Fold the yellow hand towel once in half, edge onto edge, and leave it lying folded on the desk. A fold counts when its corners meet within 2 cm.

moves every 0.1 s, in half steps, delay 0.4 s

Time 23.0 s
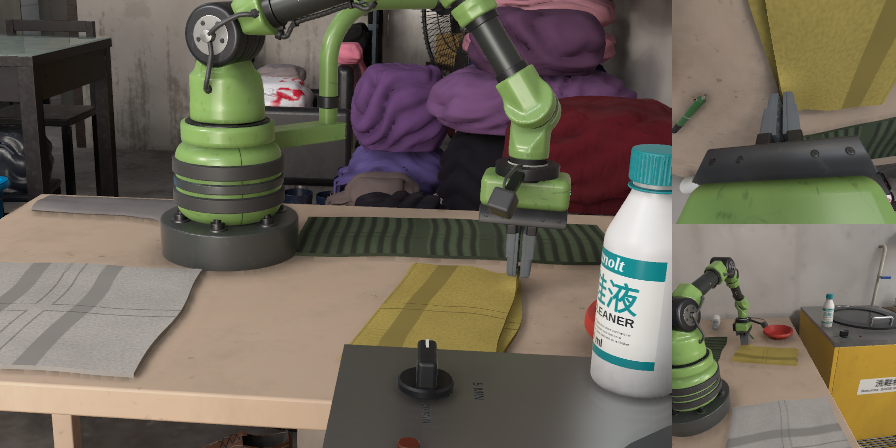C517 R553584488500600500403500524004

R500496500500500500503
R500476500
R500450500500500500524
R496418504
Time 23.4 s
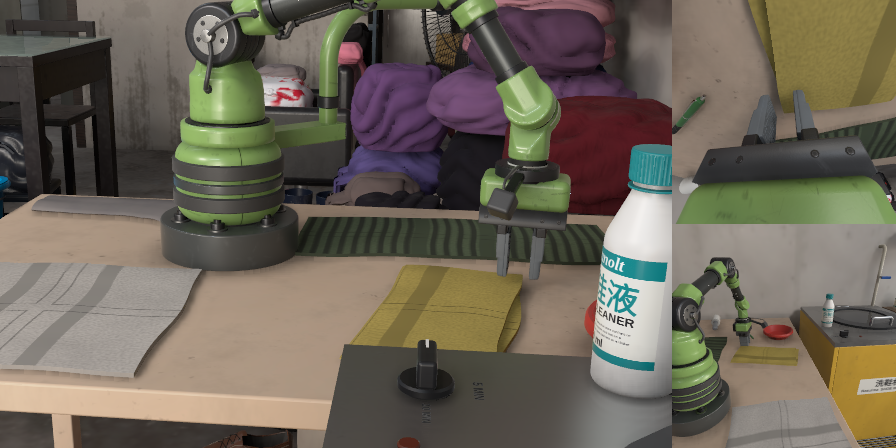C517 R553585488500600500403500524025

R490396507499498499528
R482384515500496500500
R473382521500496500518
R469380525500494500500
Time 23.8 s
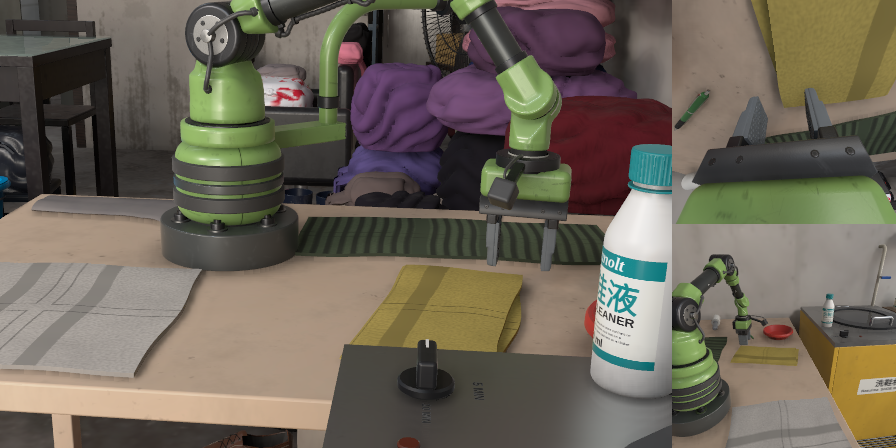C517 R553580488500600500403500524052

R466382525500494500504
R467388524
R469402523501496501500
R477432517
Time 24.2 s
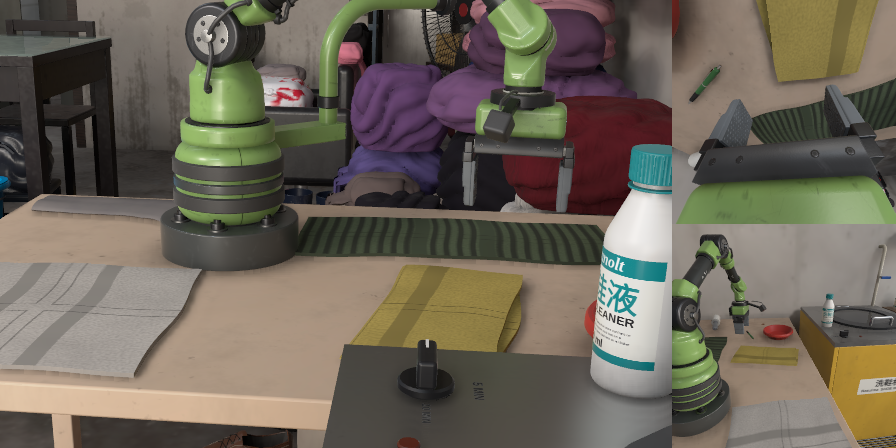C517 R550563490500600500403500523090

hold
hold
R499496501
hold
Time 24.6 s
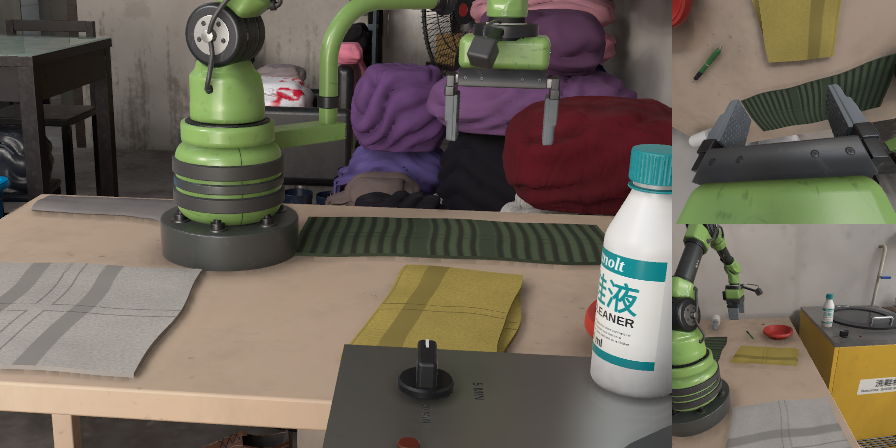C517 R545544494501600500402501520094

hold
hold
hold
hold
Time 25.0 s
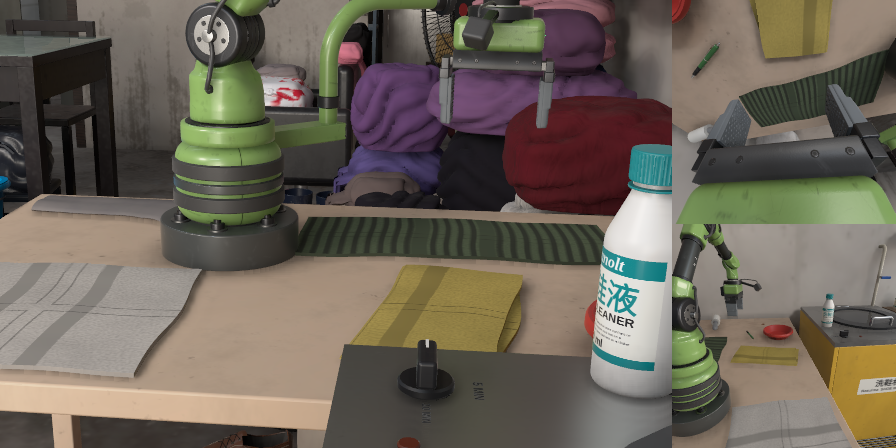C517 R544543495500600500402500520094

hold
hold
hold
hold
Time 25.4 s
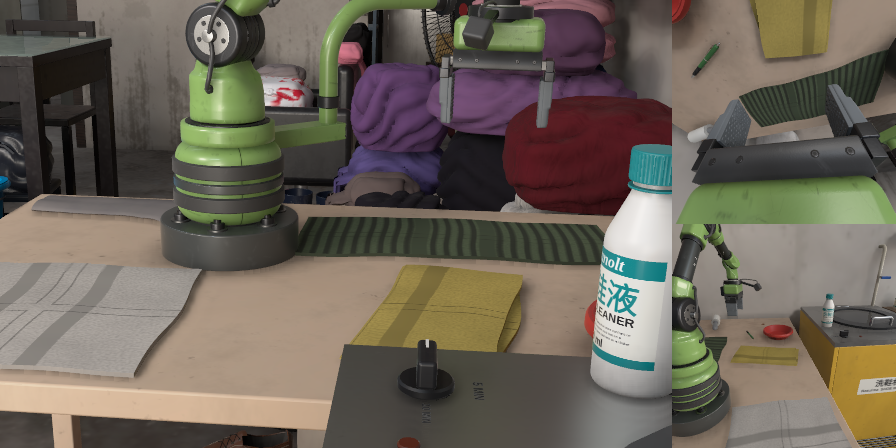C517 R544542495500600500402500520094

hold
hold
hold
hold
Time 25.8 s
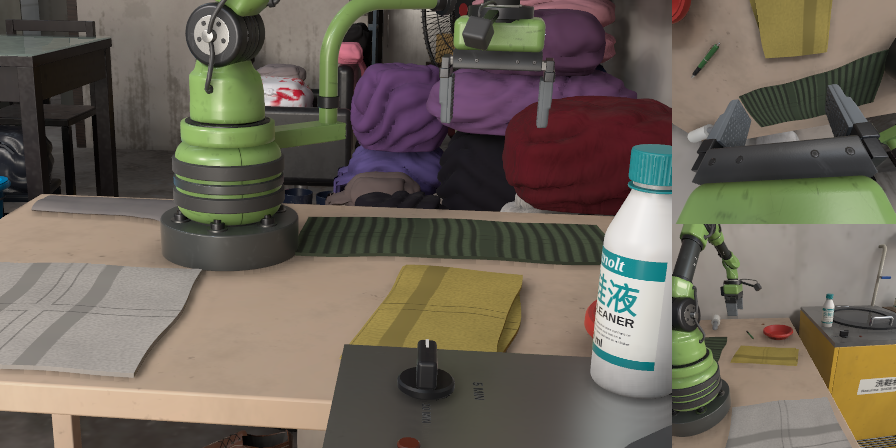C517 R544542495500600500402500520094

done
